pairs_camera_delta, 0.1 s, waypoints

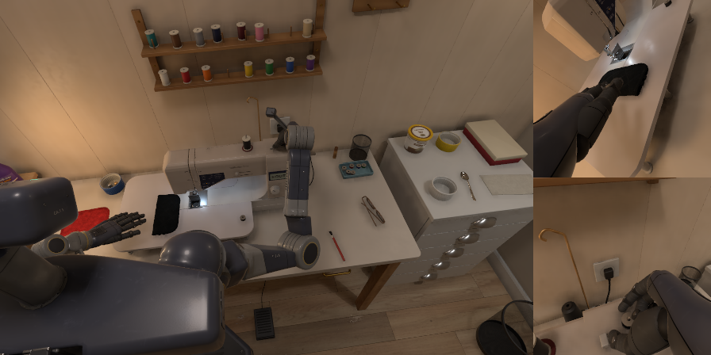R 40 -123 1004, -46 31 83, 52 -66 54, 14, tips 13 27 124, 15 69 125, 6 44 74, -10 40 66, -21 39 59. L -492 226 1016, 9 51 85, -60 71 -36, 29, tips 56 -104 74, 27 -144 97, 4 -153 101, -18 -145 98, -40 -123 85. Base. Camera 1749, -4 -64 -77

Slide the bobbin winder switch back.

R: position x=+1 y=+0 z=+0 rotation rx=-0.5 ry=-0.6 rz=-0.1 grip=+3 thumb thumb_x=+2 thumb_y=-3 thumb_z=+1 index index_x=+0 index_y=+0 index_z=+0 middle middle_x=+0 middle_y=+0 middle_z=+0 ring ring_x=+0 ring_y=+0 ring_z=+0 little little_x=+0 little_y=+0 little_z=+0 | L: position x=-1 y=+0 z=+0 rotation rx=-0.1 ry=-0.4 rz=-0.3 grip=-1 thumb thumb_x=+0 thumb_y=+0 thumb_z=+1 index index_x=+0 index_y=+1 index_z=+1 middle middle_x=+0 middle_y=+0 middle_z=+0 ring ring_x=+0 ring_y=+0 ring_z=+0 little little_x=+0 little_y=+1 little_z=+1 | base forward=+0 left=+0 turn_left=+0.0
